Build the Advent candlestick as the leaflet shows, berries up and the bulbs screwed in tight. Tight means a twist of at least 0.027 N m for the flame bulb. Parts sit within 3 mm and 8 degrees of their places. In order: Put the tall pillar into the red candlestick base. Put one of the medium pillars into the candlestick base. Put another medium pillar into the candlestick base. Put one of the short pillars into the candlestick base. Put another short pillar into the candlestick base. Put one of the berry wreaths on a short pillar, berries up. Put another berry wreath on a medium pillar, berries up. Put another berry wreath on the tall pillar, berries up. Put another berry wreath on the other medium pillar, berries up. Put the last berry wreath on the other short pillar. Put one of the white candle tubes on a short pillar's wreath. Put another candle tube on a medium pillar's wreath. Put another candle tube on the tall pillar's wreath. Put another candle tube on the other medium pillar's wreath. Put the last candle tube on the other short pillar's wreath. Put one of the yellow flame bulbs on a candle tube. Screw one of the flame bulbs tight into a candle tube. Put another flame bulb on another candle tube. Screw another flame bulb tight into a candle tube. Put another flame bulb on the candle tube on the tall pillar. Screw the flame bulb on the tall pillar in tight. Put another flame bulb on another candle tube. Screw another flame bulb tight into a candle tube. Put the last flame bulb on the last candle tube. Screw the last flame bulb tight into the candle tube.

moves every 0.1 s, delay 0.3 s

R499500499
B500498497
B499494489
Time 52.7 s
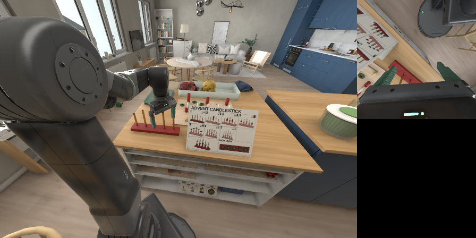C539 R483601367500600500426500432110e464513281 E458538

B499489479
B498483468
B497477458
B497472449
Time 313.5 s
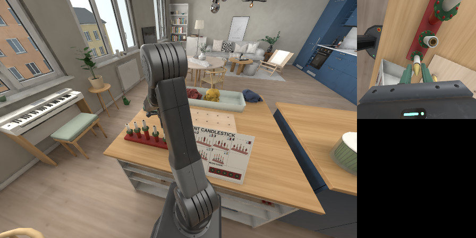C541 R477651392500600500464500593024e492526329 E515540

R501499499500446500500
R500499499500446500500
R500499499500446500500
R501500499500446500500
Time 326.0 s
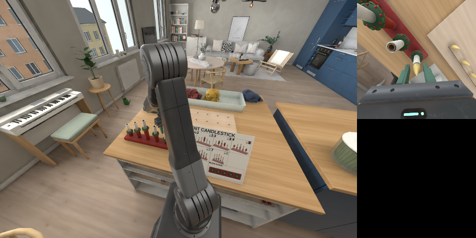C541 R478652392500600500576500565034e492526329 E515540

R517459500500491500500
R527461502500486500500
R532465504500483500500
R533470504500482500500
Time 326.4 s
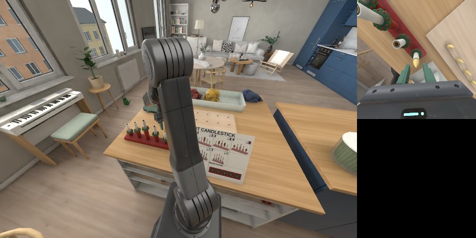C541 R479641392500600500574500567034e496522323 E515540

R533475504500481500500
R533478503499481500500
R534485504499481499500
R535493505500481499500
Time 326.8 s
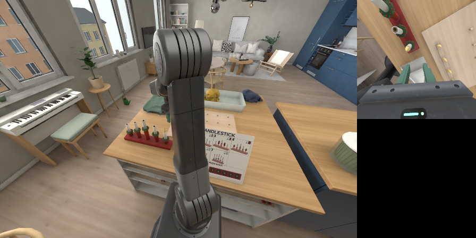C541 R493624394500600501553500585034e506517315 E515540

R536502504500481500500
R536509503500481500500
R535517503500481500500
R534521503500481499500
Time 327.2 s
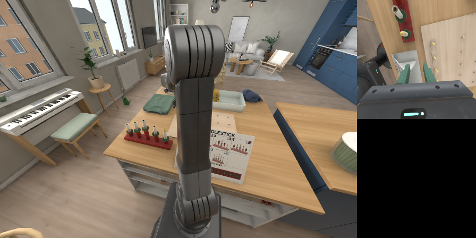C541 R505619396500600500531500595034e509517314 E515540

R534524504501481499500
R534525504501481500500
R534526503500481500500
R533526503500481499500
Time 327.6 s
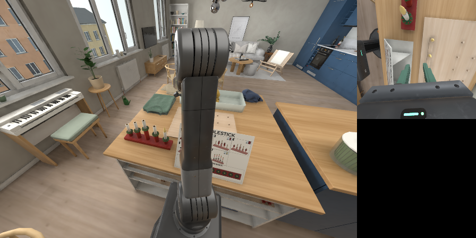C541 R520626398500600500503500600034e513519320 E515540

R533525503500481499500
R534524503500482500500
R534523503500482500500
R533523503501481500500
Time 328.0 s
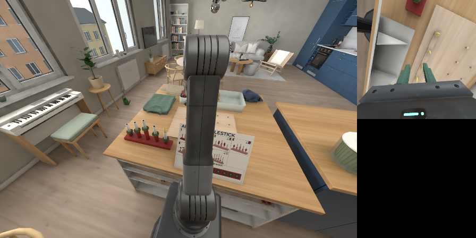C541 R535637400500600500474500597034e518522329 E515540

R532522503501481500500
R533522503500481499500
R534523504500481499500
R533523505500481500500
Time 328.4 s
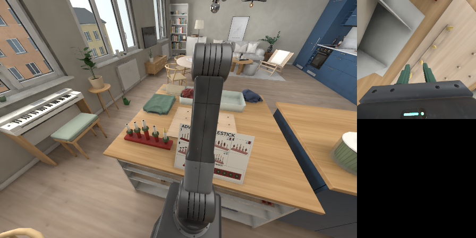C541 R549648402499600500448500586034e525527338 E515540

R532522504501482500500
R531521504501483499500
R528519504500485499500
R523517504500487500500
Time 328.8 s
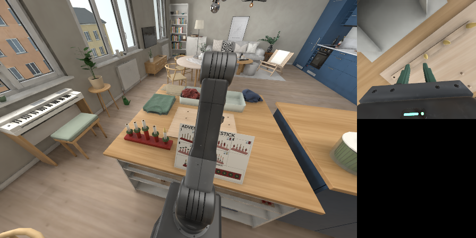C541 R565659404499600500424500565034e535536348 E515540

R519514503500489500500
R515511501500492500500
R509509501501495499500
R504509500
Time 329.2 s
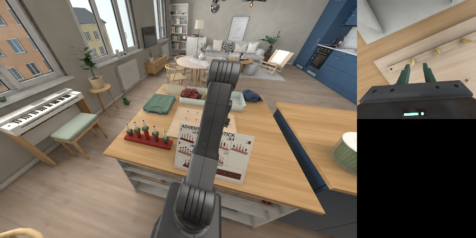C541 R576666406499600500413500549034e540541353 E515540

R500505499
R499502498500500500500
hold
hold
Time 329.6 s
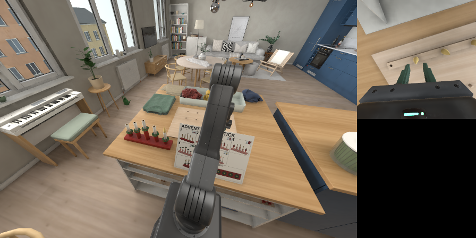C541 R580671407500600500409500541034e544545355 E515540

hold
hold
hold
R499499499
R498499499
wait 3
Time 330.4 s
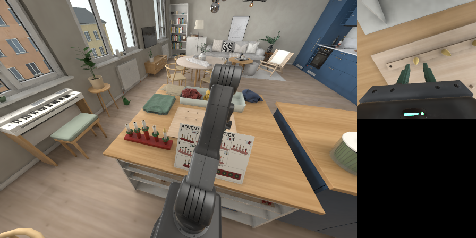C541 R580672407500600500409500541034e544545356 E515540

R500506500
R500514500
R500523500
R500526500
R500521499
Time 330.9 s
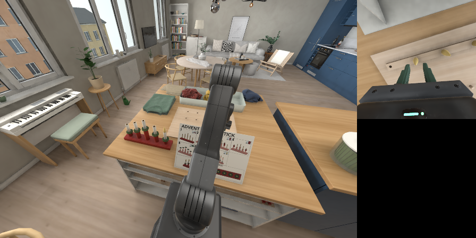C541 R580673407500600500409500541034e544546356 E515540

R500512498
R499505498
hold
hold
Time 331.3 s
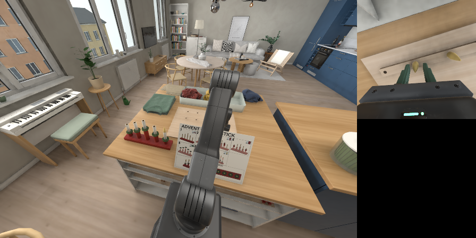C541 R580683407500600500409500541034e546552361 E515540

R500499499500500500475
hold
hold
hold
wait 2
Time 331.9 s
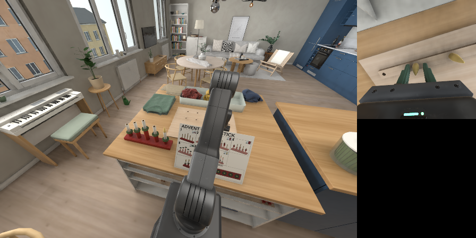C541 R580684407500600500409500541034e546552362 E515540

hold
hold
R499496499
R499491499
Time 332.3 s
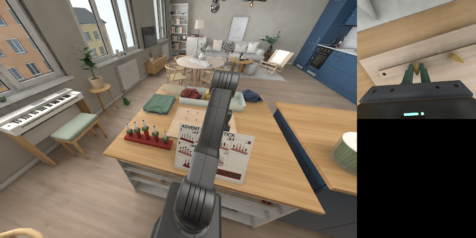C541 R580684407500600500409500541017e546552362 E515540

R499483499
R499478498
R500480498
R500486499
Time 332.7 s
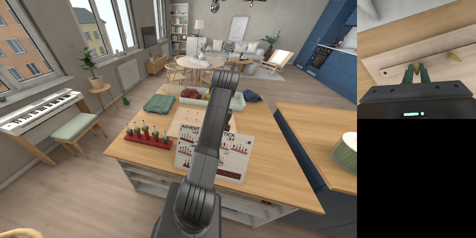C541 R580682407500600500409500541017e546551361 E515540

R500493500
hold
hold
R499499499
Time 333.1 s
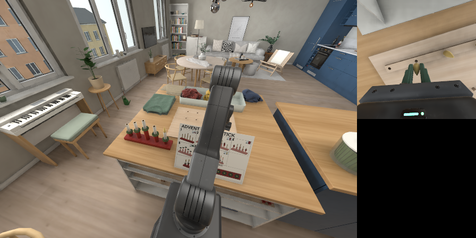C541 R580675407500600500409500541017e544547357 E515540

R499498499
R496496499500498500500
R493493498500496500500
R488488498500492500500
R483483499500488500500
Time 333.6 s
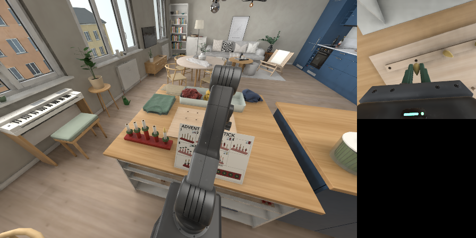C541 R580674407500600500409500541017e544546357 E515540

R477478499500485500500
R473475497500483500500
R471473497500482500500
R471473497500481500500
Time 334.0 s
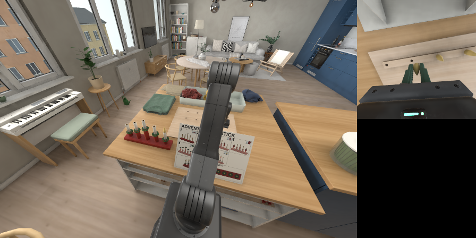C541 R574669406500600500404500528017e541543354 E515540

R472473497500481500500
R472475496500481501500
R471480497500481501500
R471485497500481500500
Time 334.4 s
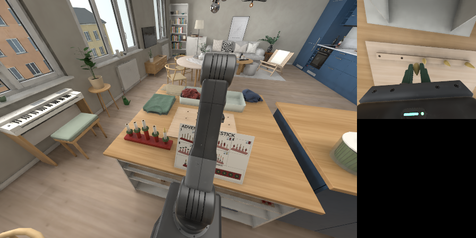C541 R562657405500600500400500501017e533535347 E515540

R471488497500481500500
R471488497500481500500
R471489498500481500500
R471489498500482500500
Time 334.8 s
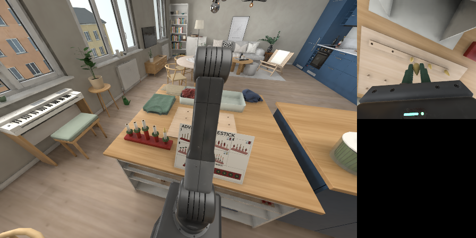C541 R550650404500600500404500472017e526529341 E515540

R471490498500482501500
R472490498500481501500
R472489497500481500500
R472489496500481500500
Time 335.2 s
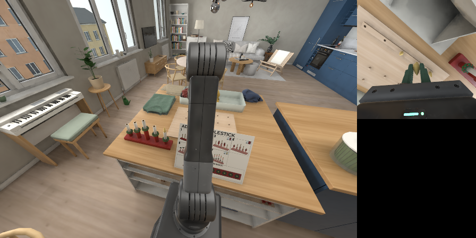C541 R537645403500600500415500447017e519526336 E515540

R471490495500481500500
R472491496500481500500
R472493497500481500500
R473494497500481501500
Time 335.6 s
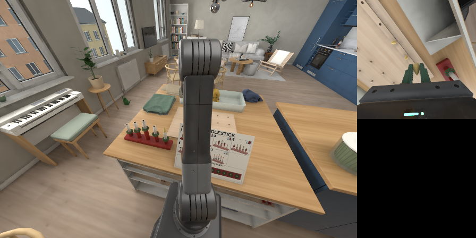C541 R525641402500600500434500425017e514524332 E515540

R473494497500482501500
R472493497500482500500
R472494497500481500500
R472495498500481500500
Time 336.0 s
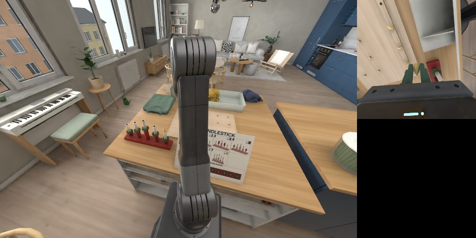C541 R513638401500600500458500409017e510523329 E515540

R472495498500481501500
R472495497500481501500
R472494497500481500500
R472493497500482500500
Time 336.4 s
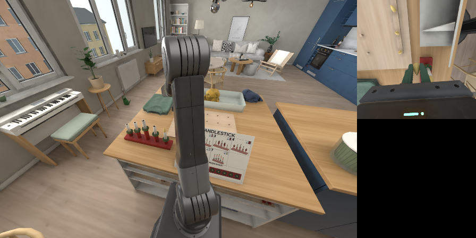C541 R501636401500600500485500401017e505522326 E515540

R472493496500481500500
R472494496500481501500
R472495496500481501500
R472497496500481500500
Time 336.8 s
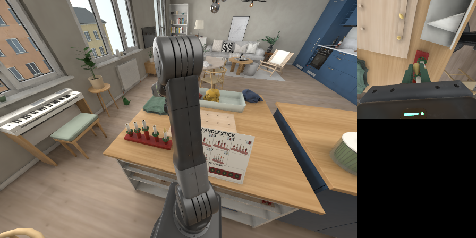C541 R489633399500600500513500401017e501522325 E515540

R472498496500481500500
R473498496500482501500
R474498497500482501500
R475498498500483500500
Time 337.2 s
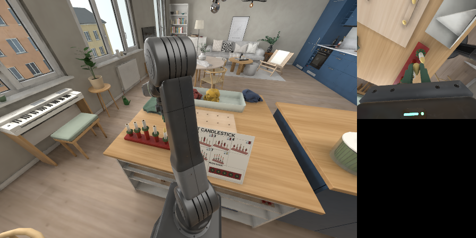C541 R476632398501600500541499409017e497522323 E515540

R478498498500485500500
R481498497500487501500
R486499497500490501500
R490501498500493500500
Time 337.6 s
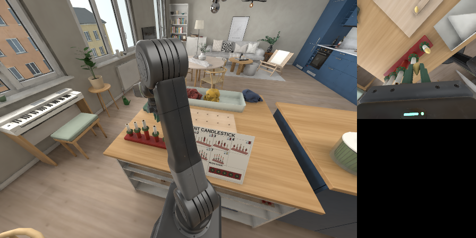C541 R465631397501600500563499423017e492523323 E515540

R495505498500496500500
R499507499
R501505499
hold
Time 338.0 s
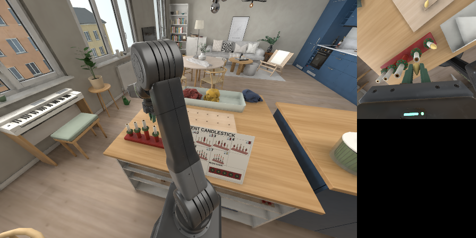C541 R459632396500600499573499432017e489524324 E515540

hold
hold
hold
hold
R502499499
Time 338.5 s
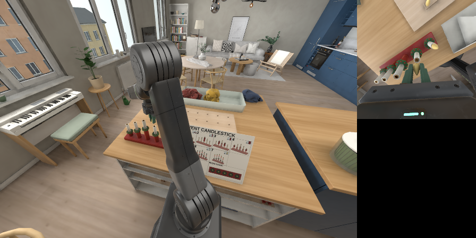C541 R459634396500600499574500432017e489525324 E515540

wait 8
R501509499
R501518500
R501517501
R501510500
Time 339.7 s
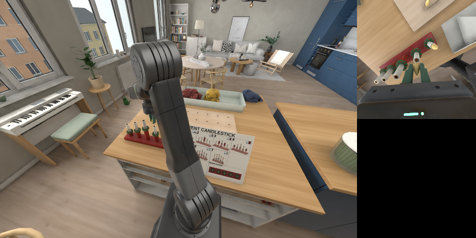C541 R459633396500600499574500432017e489525324 E515540

R501506499
R501506499
hold
hold
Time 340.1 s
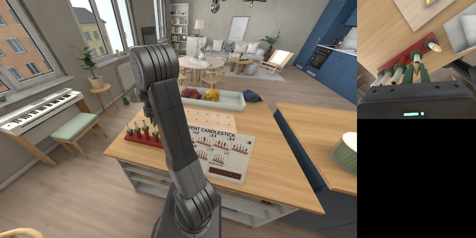C541 R459640397500600499574499432017e487526327 E515540

R500502500501521500500
R499502500501543500500
R500502500501552500500
R500502501500553501500
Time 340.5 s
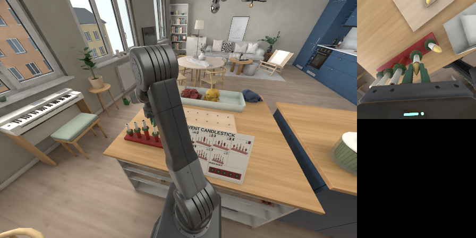C541 R459641397500600499574499432017e486527328 E515540

R500502500500553501500
R500502500500553500500
R500502500500553500500
R500502500500553500500
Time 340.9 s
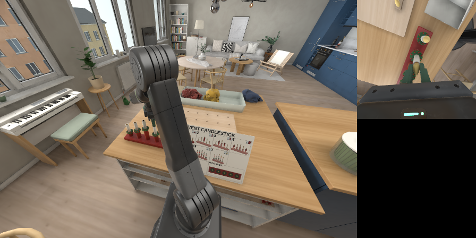C541 R459641397500600500513500401017e486527328 E515540

R500502500501553500500
R500502500501553500500
R500502500500554500500
R500501500500554501500
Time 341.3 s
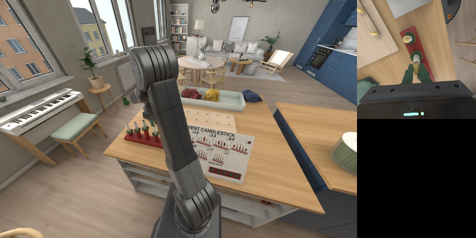C541 R459641397500600500440500420017e486527328 E515540

R500501500500553501500
R500501500500553500500
R500501500500553500500
R500501500501553500500
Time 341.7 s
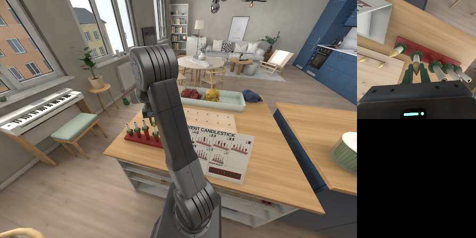C541 R459641397500600500400500497017e486527328 E515540

R500501500501553500500
R500501500500553500500
R500501500500553501500
R499501500501554500500
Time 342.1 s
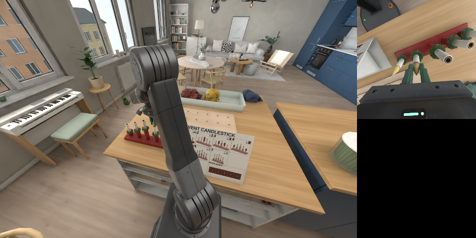C541 R459641397500600500420500560017e486527328 E515540

R499501500501554500500
R499501500500553501500
R500501500500553501500
R500501500501550500514
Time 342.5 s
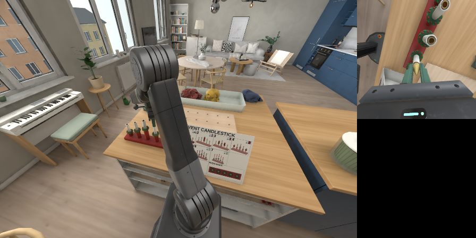C541 R459641397501600500487500599017e486527328 E515540

R500501500501532500507
R500501501500513501500
R500501500
hold
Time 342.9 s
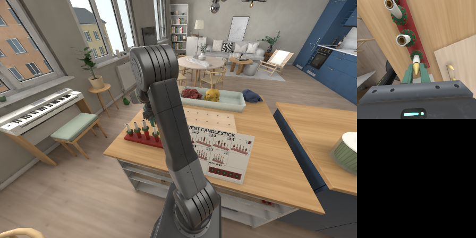C541 R459641397501600500559500581017e486527328 E515540

hold
hold
hold
hold
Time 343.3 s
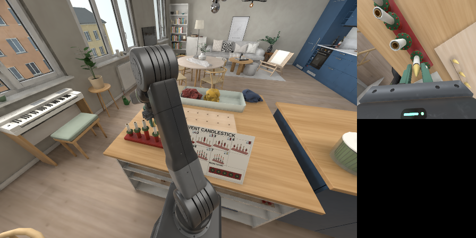C541 R459642397500600499568501573024e486527328 E515540

R501499499501478500500
R501499499501456500500
R500499499500448500500
R501499499500447500500
R501500499500447500500
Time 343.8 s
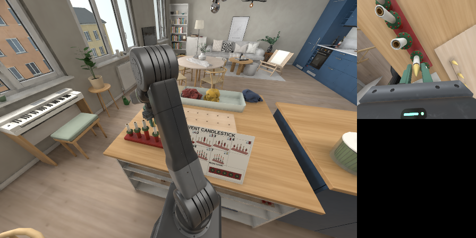C541 R459642397500600500558500581024e487527328 E515540

R501499499500447500500
R500499499500447500500
R501499499500448500500
R501499499500448500500
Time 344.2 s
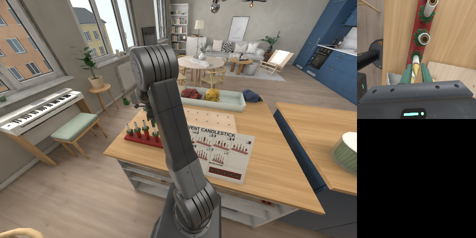C541 R459642397500600500484500599024e487527328 E515540

R501499499500447500500
R500499499500447500500
R500499499500447500500
R501499499500447500500
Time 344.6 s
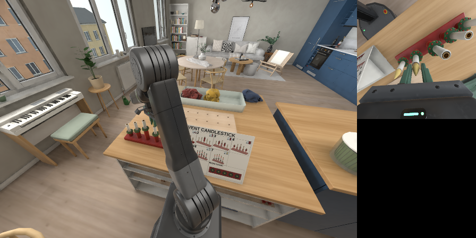C541 R459642397500600500419500559024e487527328 E515540

R501499499500447500500
R501499499500448500500
R501499499500448500500
R501500499500447500500
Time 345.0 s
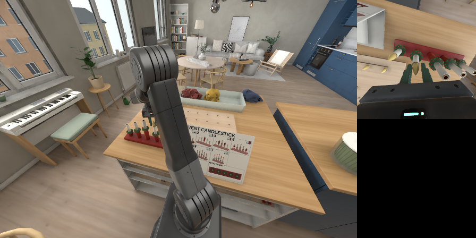C541 R459641397500600500401500483024e486527328 E515540

R501500499500447500500
R501500499500447500500
R500499499500447500500
R500499499500447500500
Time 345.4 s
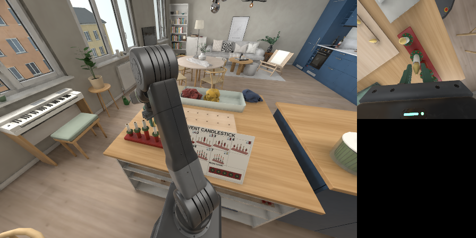C541 R459641397500600500442500419024e486527328 E515540

R501499499500448501500
R501500499500448501500
R501500499500447500500
R501500499501447500500
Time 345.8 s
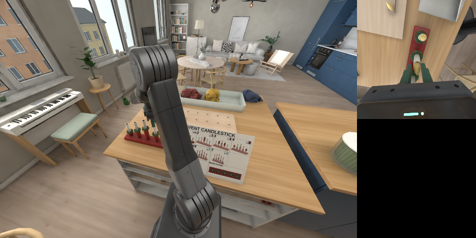C541 R459642397500600500517500401024e486527328 E515540

R501499499501447500500
R502499499500447500500
R501499499500451500491
R501499499500469500500
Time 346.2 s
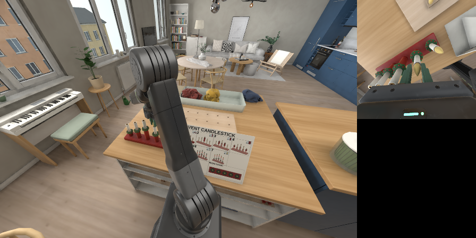C541 R459642397500600500582500442024e486527328 E515540

R501499499500488500500
hold
hold
hold
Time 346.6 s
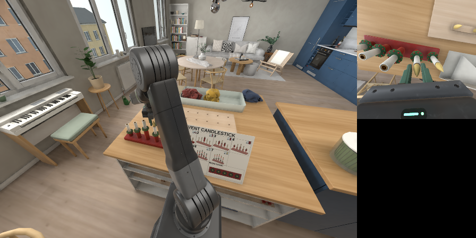C541 R459642397500600500600500504024e486527328 E515540

hold
R500500499500522500500
R500500499500544500500
R500500499500552501500
R500500499501553501500
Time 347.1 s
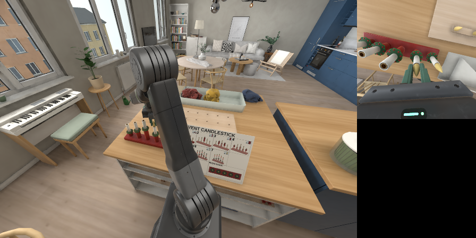C541 R459642397501600500600499503017e486527328 E515540

R500500499501553500500
R499500499500553500500
R499500500500554500500
R499500500500554501500
